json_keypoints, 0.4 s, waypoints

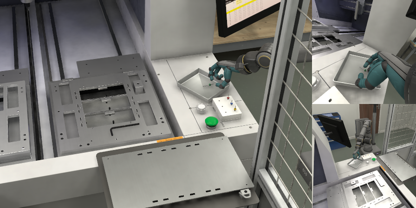R 421 -301 33, 52 5 -86, 24 -97 9, 12, tips 15 22 90, 15 56 91, 5 37 62. Camera 932 923 979, -20 -76 -62, -97 25 0
{"arm": {"points": [359.5, -307.0, 136.1, 417.5, -285.4, 32.1, 425.1, -315.9, 34.8], "thumb": [14.7, 22.3, 90.4], "index": [14.5, 56.2, 91.4], "middle": [5.2, 36.6, 62.4]}}

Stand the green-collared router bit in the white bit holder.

{"arm": {"points": [355.3, -324.4, 129.5, 413.1, -303.1, 25.3, 420.8, -334.1, 28.2], "thumb": [14.8, 22.6, 90.4], "index": [14.5, 56.4, 91.3], "middle": [5.2, 36.5, 62.9]}}
